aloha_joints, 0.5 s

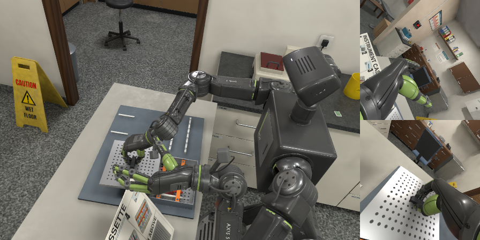R joints 86 6 -89 84 46 -82 80, 556 70 990, 6 1 -100, 100 1 6, 11, tips 14 34 125, 25 59 126, 6 60 125, -10 41 57, -22 41 52. L joints 45 50 5 137 36 -86 128, 469 303 1334, 83 -56 3, -56 -82 10, 96, tips 15 12 123, 21 -106 124, 4 -106 125, -13 -107 122, -28 -104 102. Torso joints 442. Base. Camera 355 696 1839, 5 -72 -69, -98 -15 9
[0.788, 0.880, 0.087, 2.393, 0.630, -1.508, 2.230, 1.00, 0.015, 0.012, 0.123, 0.021, -0.106, 0.124, 0.004, -0.106, 0.125, -0.013, -0.107, 0.122, -0.028, -0.104, 0.102, 1.504, 0.104, -1.552, 1.466, 0.811, -1.425, 1.400, 0.11, 0.014, 0.034, 0.125, 0.025, 0.059, 0.126, 0.006, 0.060, 0.125, -0.010, 0.041, 0.057, -0.022, 0.041, 0.052, 0.442, 0.000, 0.000, 0.000]

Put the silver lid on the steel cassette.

[0.791, 0.880, 0.085, 2.391, 0.630, -1.510, 2.230, 1.00, 0.015, 0.012, 0.123, 0.021, -0.106, 0.124, 0.004, -0.106, 0.125, -0.013, -0.107, 0.122, -0.028, -0.104, 0.102, 1.488, 0.137, -1.581, 1.685, 0.786, -1.535, 1.554, 0.00, 0.017, 0.052, 0.118, 0.022, 0.048, 0.122, 0.006, 0.052, 0.122, -0.010, 0.042, 0.056, -0.022, 0.042, 0.051, 0.442, 0.000, 0.000, 0.000]
